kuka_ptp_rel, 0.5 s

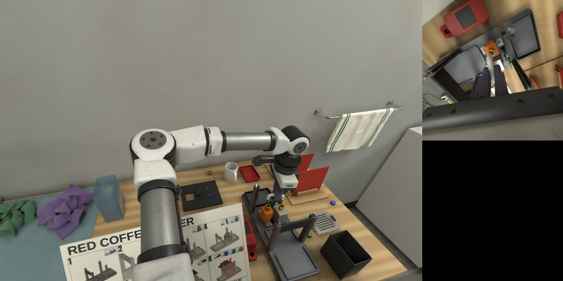R joints -10 102 94 103 79 83 11, 613 -335 167, 0 0 -100, 97 -23 0, 8. Torso joints 671. Base. Camera 256 -21 681, 80 -19 -57, -23 -97 0

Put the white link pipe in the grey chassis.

PTP_REL {A1 1.35, A2 -0.67, A3 0.98, A4 -0.92, A5 0.83, A6 -0.57, A7 -0.25}
GRIP(0.2)
